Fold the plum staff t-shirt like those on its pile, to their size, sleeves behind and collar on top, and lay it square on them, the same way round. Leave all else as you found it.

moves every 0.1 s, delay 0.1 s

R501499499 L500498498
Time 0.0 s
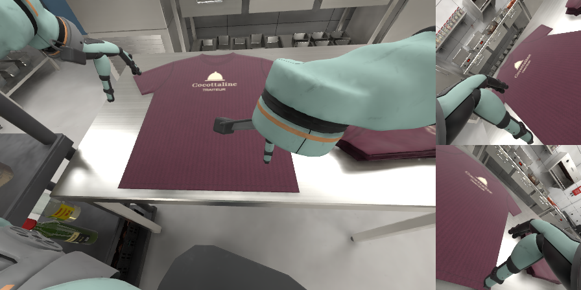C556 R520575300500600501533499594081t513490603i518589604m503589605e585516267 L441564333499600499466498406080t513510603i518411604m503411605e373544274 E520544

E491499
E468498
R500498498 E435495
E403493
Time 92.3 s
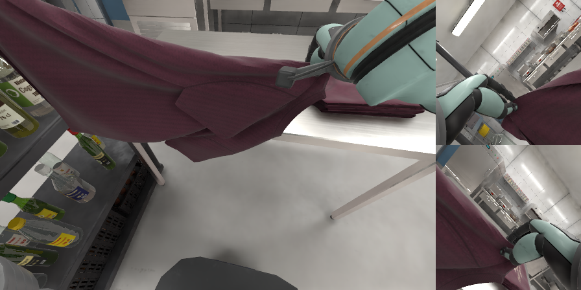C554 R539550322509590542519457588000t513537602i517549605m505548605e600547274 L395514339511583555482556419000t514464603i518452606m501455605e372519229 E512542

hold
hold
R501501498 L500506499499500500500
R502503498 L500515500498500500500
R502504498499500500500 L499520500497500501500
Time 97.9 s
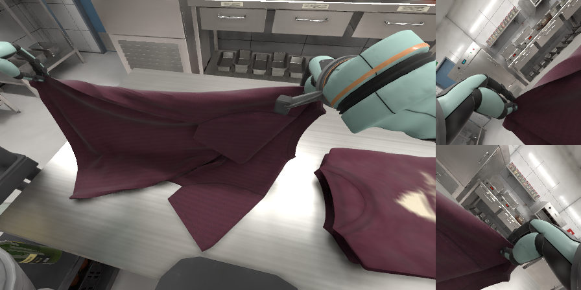C554 R540562321508592537519462590000t513537602i517549605m505548605e602554272 L392561342507593535480536409000t514464603i518452606m501455605e372519233 E512542

hold
hold
hold
hold
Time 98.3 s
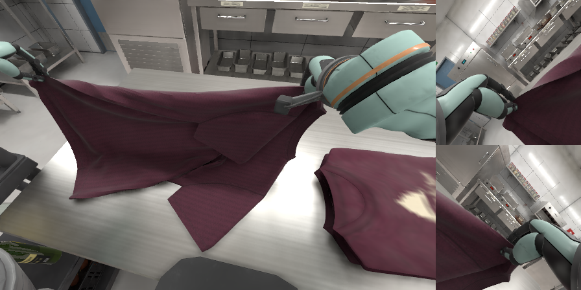C554 R540562321508592538519462590000t513537602i517549605m505548605e603554272 L392561342507593536480536409000t514464603i518452606m501455605e372519233 E512542

hold
hold
hold
hold
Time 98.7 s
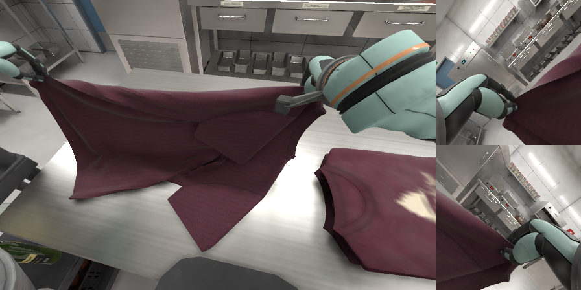C554 R540562321508592537519462590000t513537602i517549605m505548605e602554272 L392561342507593535480536409000t514464603i518452606m501455605e372519233 E512542

hold
hold
hold
hold
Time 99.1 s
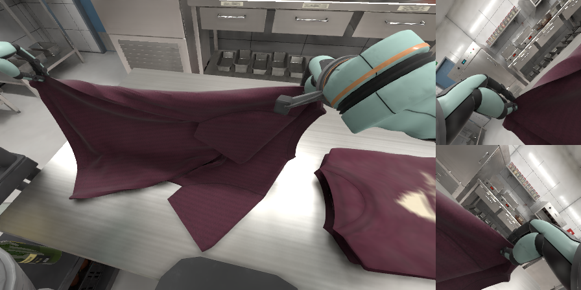C554 R540562321508592537519462590000t513537602i517549605m505548605e602554272 L392561342507593535480536409000t514464603i518452606m501455605e372519233 E512542

R502503502499500500500 L502502504
R503508506 L504507510
R504511508498500501500 L505510515
R505512509497500501500 L506512517
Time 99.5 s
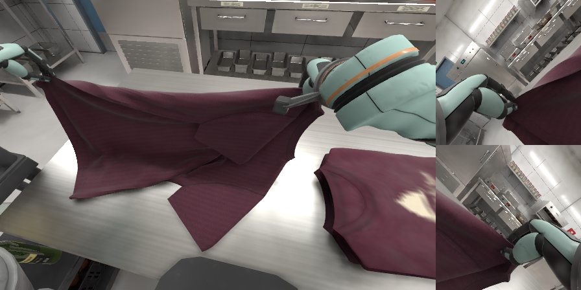C554 R541565323508593536519463591000t513537602i517549605m505548605e602556272 L393564345507593535480536409000t514464603i518452606m501455605e372519236 E512542

R505514511 L506513518
R505515512498500501500 L506514519
R505516513497501501500 L506516520
R505517514497501501500 L506518521
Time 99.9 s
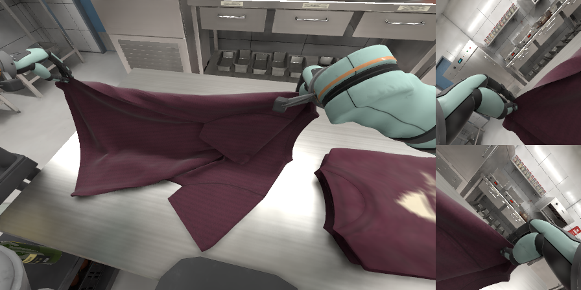C554 R543572328506595532520468593000t513537602i517549605m505548605e602562271 L395571354507593535480536409000t514464603i518452606m501455605e371522246 E512542

R505517515497500501500 L507517522500501500500
R505518515497500501500 L508517522
R506518514497500500500 L508517522
R507517513497500501500 L507516521
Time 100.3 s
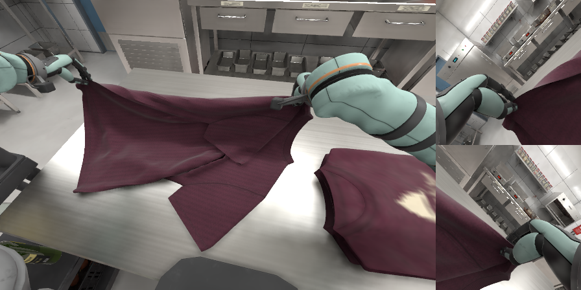C554 R544581335506596526521473594000t513537602i517549605m505548605e601568270 L398580365508594535479535409000t514464603i518452606m501455604e372527257 E512542

R506516513497500501500 L506515520
R505516513497501501500 L506514519
R505515512497501501500 L505513518
R505513510498500500500 L505512516
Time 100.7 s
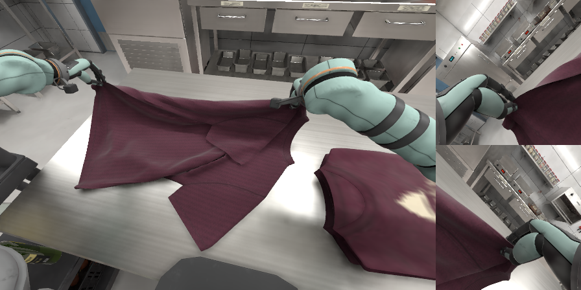C554 R547589342505598521522479595000t513537602i517549605m505548605e600571270 L401588374508594535479535409000t514464603i518452606m501455604e374534267 E512542

R504511508499500500500 L504509514
R504509506499500501500 L504507512
R503504503 L503503506
hold
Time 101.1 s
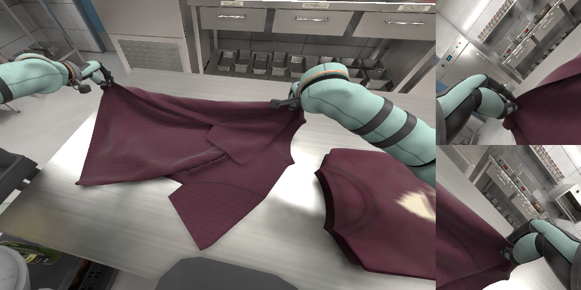C554 R548594346504598518522482596000t513537602i517549605m505548605e599573270 L403593380508593535479535409000t514464603i518452606m501455604e376539274 E512542

hold
hold
hold
R501499499
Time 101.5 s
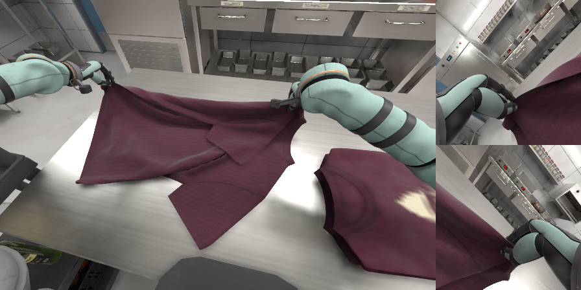C554 R548594346504598518521481596000t513537602i517549605m505548605e599573270 L403592380507593535479536409000t514464603i518452606m501455604e376540275 E512542

hold
hold
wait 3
R501502501499500500500 L501502499499500500500
R502505503498500500500 L502505499498501501500
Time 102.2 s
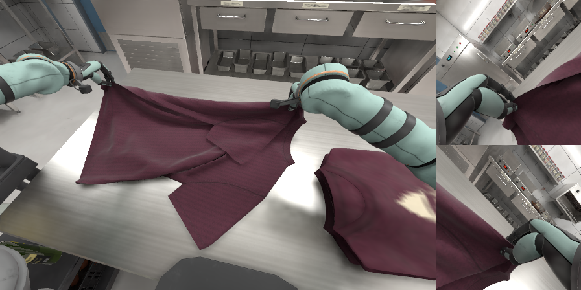C554 R548594346504598518522481596000t513537602i517549605m505548605e599573270 L403592380507593535479536409000t514464603i518452606m501455604e376540274 E512542

R502507505498500501500 L502508498497501501500
R503509506498500501500 L502509498496500501500
R503510506497500500500 L502511498495500501500
R503511506497500501500 L502512497494500502500
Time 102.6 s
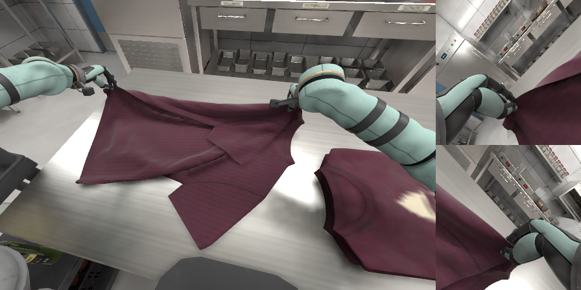C554 R549598348504599515522485596000t513537602i517549605m505548605e598574270 L403597380507595530478531408000t514464603i518452606m501455604e377541276 E512542

R503511507497500501500 L501513497493500502500
R504511508497500501500 L501513497493500502500e506504509
R503511507497500501500 L501513496493500502500e506504509
R502512506497500501500 L502512496493500502500e506505509
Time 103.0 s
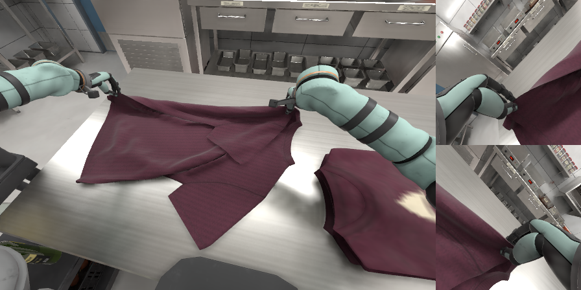C554 R550604352502600509522490597000t513537602i517549605m505548605e595575271 L403603379504598521477521405000t514465604i518452606m501455604e379543279 E512542

R502512506497500501500 L501512496492500502500
R503511506497500500500 L499510496492500502500
R502509505498500500500 L500510495493500502500
R502508504498500501500 L500509494494500502500
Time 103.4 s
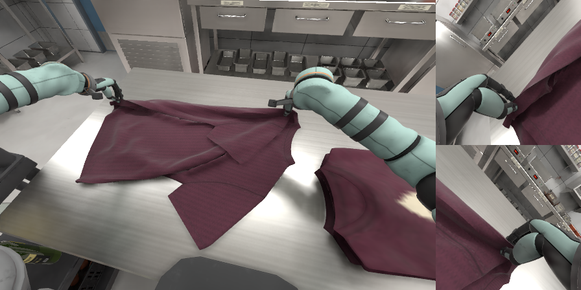C554 R551610355502600504522496598000t513537602i517549605m505548605e593576273 L403609377502600509477509403000t514465604i518452606m501456604e381545282 E512542

R502507503498500501500 L500507494494500501500
R502505501 L501505495495499501500
R502502500499500500500 L501503497497500501500t504468481
hold
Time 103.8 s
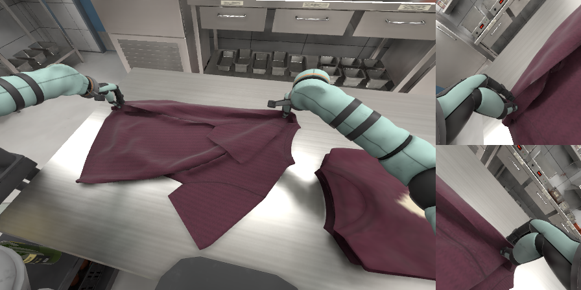C554 R551614357501600501522499598000t513537602i517549605m505548605e591577273 L402614375500600500477500403000t514465604i518452606m501456604e382546283 E512542

hold
hold
Lt503471484i498522489m503509496
Lt501486493i499511495m502502498
Lt499504500i500498499m501493500
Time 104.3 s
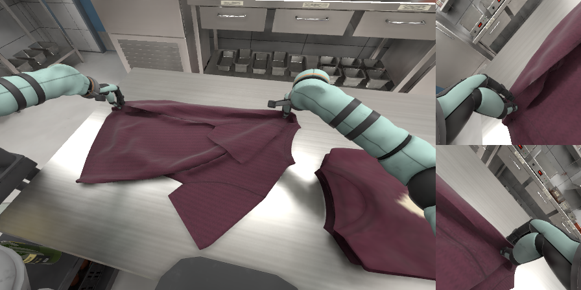C554 R551614357501600501522499598000t513537602i517549605m505548605e591577273 L402614375500600499477499403000t514465604i518452606m502455605e382546284 E512542

Lt498511501i500493500m500491501
Lt498512501i500492500m501491501
Lm501495500
Lt500504500i500498500m500498500
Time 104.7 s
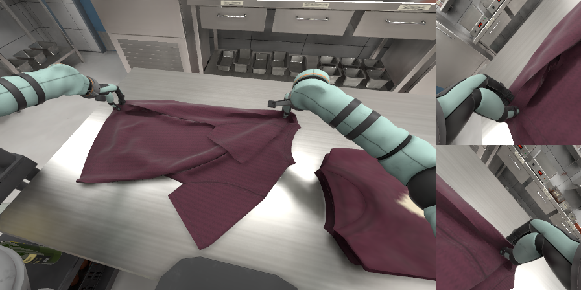C554 R551614357501600501522499598000t513537602i517549605m505548605e591577273 L402614375500600499477499403013t513473604i518447605m503447605e382546284 E512542

hold
L501497498t500504500i500496500m500495500
L501496498t500508500i500492500m500492500
L501492499501499500500t500505500i500495500m500495500
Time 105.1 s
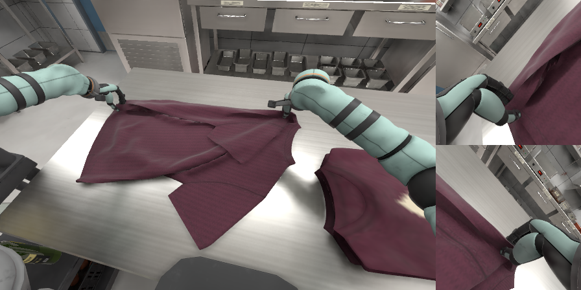C554 R551614357501600501522499598000t513537602i517549605m505548605e591577273 L402614375500600499477499403022t512478604i518443605m503443605e382546284 E512542

L501487499504499499500t500507500i500493500m500493500
L502481497508499499500
L506476495511499498500
L512476492513500497500
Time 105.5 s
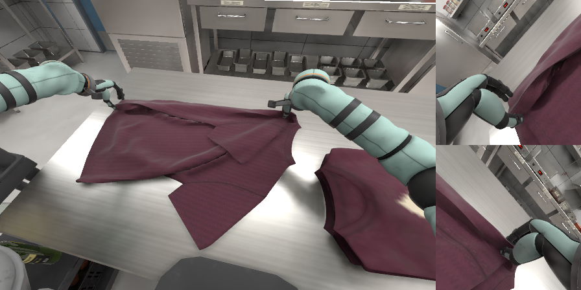C554 R551614357501600501522499598000t513537602i517549605m505548605e591577273 L403608375501600508478508403037t512485604i518435605m503435605e380543281 E512542

L519481489514500497500
L524487487515500497500
R500499499 L528491487515501496500
L529495488514501496500
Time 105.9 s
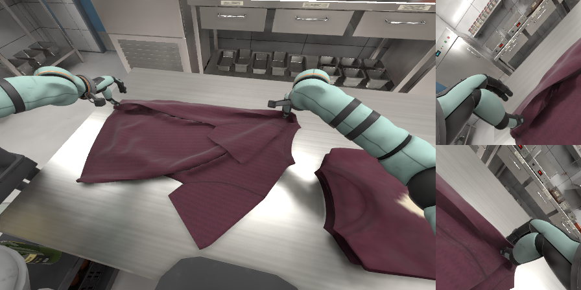C554 R551614357501600501522499598000t513537602i517549605m505548605e591577274 L412601372505595529479530407039t512486604i518435605m503434605e376539274 E512542

L525499490513500497500
L520501492511500498500
L514501494508500498500
L509500496
